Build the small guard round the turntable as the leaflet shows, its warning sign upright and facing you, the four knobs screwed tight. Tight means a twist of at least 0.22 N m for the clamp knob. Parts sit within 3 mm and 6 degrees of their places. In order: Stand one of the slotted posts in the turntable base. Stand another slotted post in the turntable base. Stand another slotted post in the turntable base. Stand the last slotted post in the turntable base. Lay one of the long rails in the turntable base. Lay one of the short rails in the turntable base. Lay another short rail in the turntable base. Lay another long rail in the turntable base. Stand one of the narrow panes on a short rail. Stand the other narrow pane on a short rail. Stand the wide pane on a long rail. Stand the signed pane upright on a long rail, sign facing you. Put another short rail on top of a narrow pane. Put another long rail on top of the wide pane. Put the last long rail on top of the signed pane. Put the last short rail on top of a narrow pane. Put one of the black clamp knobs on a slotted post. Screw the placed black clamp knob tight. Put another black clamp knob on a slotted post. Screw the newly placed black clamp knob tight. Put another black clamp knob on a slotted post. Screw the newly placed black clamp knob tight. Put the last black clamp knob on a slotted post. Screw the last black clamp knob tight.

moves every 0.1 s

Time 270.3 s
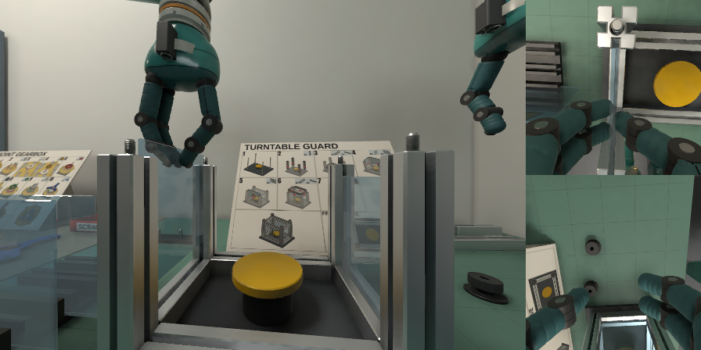C499 R576482299501600500490500400043t500470645i512530646m488530647e624437245 L474493304496600499599504489000t500508645i512492646m488493646e404437288 E506500

L500505500
L500506500
L500505500
L500505500
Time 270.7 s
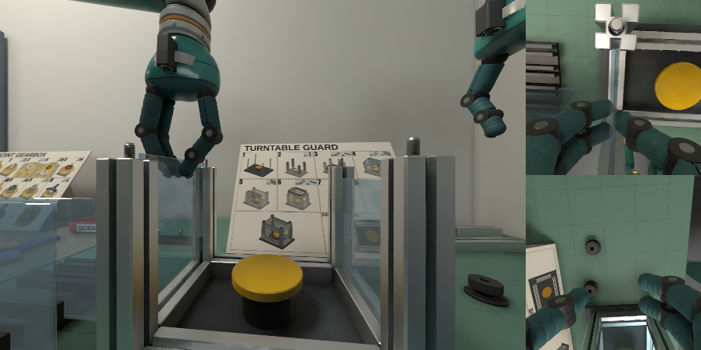C499 R576483299501600500490500400043t500470645i512530646m488530647e624437244 L475496304496600499599504489000t500508645i512492646m488493646e404438289 E506500

L500505500
L500506500
L500506500t500478488m500523487
L500505500
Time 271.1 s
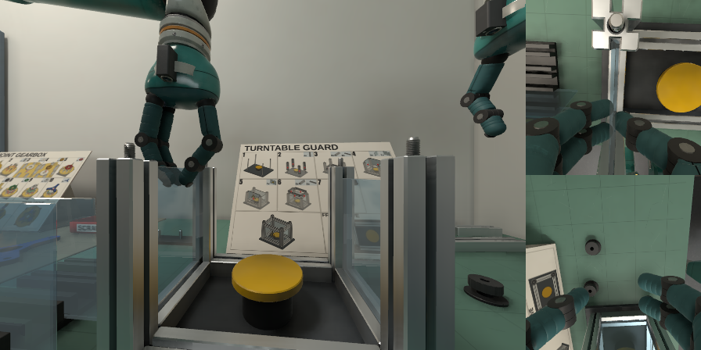C499 R576482299501600500490500400043t500470645i512530646m488530647e624437244 L474499304496600499599504489000t500508645i512492646m488493646e404439289 E506500

L500505500
L500505500
L500505499
L500505499
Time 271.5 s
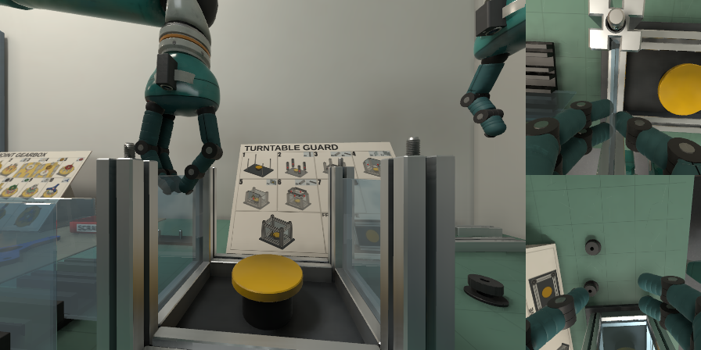C499 R576482299501600500490500400043t500470645i512530646m488530647e624437244 L475501304496600499599504489000t500508645i512492646m488493646e404440290 E506500

L500504500
L500503500
L500503500
L500500500
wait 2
